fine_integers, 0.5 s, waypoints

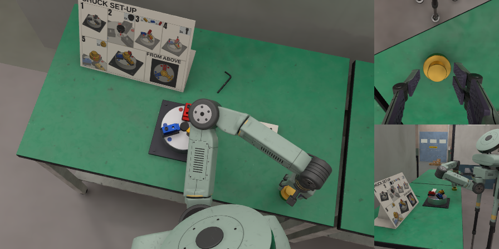R 316 -338 916, 0 0 -100, 71 70 0, 58. Base. Camera 124 72 2256, 34 -7 -94, -16 -99 1
31592,-33753,91555,-12099,-28957,-46,5840,0,0,0

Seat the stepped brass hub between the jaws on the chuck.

31621,-33759,89898,-12094,-28963,-41,5842,-21,1,0
